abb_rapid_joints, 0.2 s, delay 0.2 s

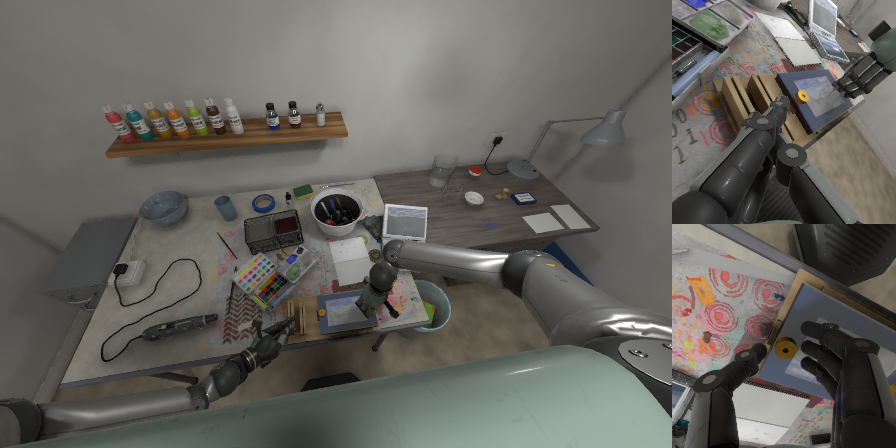R joints 42 37 -83 89 -62 -36 11, 402 -185 47, 0 1 -100, -49 87 1, 37, tips 0 -28 145, 23 27 146, 0 26 147, -23 26 147. L joints 23 48 -105 92 34 4 160, 360 98 73, 56 -69 -46, -54 -72 43, 0, tips 0 -22 142, 23 -3 154, 0 -34 158, -23 -9 156. Torso joints 907. Base. Head -9 52. Camera 128 -12 887, 61 -9 -78, -15 -99 0
T_ROB_R: MoveAbsJ [42.1,37.5,-82.8,89.4,-62.2,-35.6,11.0], vmax, fine, tool0;
T_ROB_R: g_MoveTo 36.8;
T_ROB_R: Set_thumb [0.0,-28.0,145.0];
T_ROB_R: Set_index [23.0,26.6,146.4];
T_ROB_R: Set_middle [0.0,26.4,146.5];
T_ROB_R: Set_ring [-23.0,25.8,146.7];
T_ROB_L: MoveAbsJ [23.4,48.4,-104.9,92.2,34.2,3.5,160.4], vmax, fine, tool0;
T_ROB_L: g_MoveTo 0.0;
T_ROB_L: Set_thumb [0.0,-22.1,142.4];
T_ROB_L: Set_index [23.0,-3.2,154.4];
T_ROB_L: Set_middle [0.0,-33.6,157.8];
T_ROB_L: Set_ring [-23.0,-9.2,155.9];
Set_torso [907.0];
Set_base [0.0,0.0,0.0];
Set_head [-8.6,51.5];

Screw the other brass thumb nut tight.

T_ROB_R: MoveAbsJ [49.8,37.0,-94.5,89.8,-58.0,-30.7,-33.5], vmax, fine, tool0;
T_ROB_R: g_MoveTo 36.1;
T_ROB_R: Set_thumb [0.0,-28.3,144.3];
T_ROB_R: Set_index [23.0,26.3,147.1];
T_ROB_R: Set_middle [0.0,25.5,146.5];
T_ROB_R: Set_ring [-23.0,26.8,146.8];
T_ROB_L: MoveAbsJ [23.5,48.6,-105.0,92.1,33.9,3.3,160.4], vmax, fine, tool0;
T_ROB_L: Set_thumb [0.0,-36.9,132.1];
T_ROB_L: Set_index [23.0,-9.4,155.8];
T_ROB_L: Set_middle [0.0,-16.5,156.8];
T_ROB_L: Set_ring [-21.0,-28.2,156.1];
Set_head [-8.8,51.5];
